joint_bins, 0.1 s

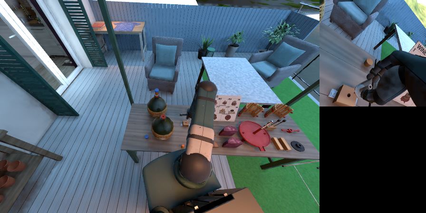R joints 34 71 99 -27 0, 520 -296 867, 0 0 -100, 82 -57 0, 26, tips 14 24 124, 21 63 126, 4 67 125. Torso joints 858. Base. Head -17 52. Camera 12 150 1804, 59 -18 -78, -29 -96 0

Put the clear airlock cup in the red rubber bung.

128 126 130 128 128 30 128 128 128 128 128 128 128 128 128 128 128 128 128 128 128
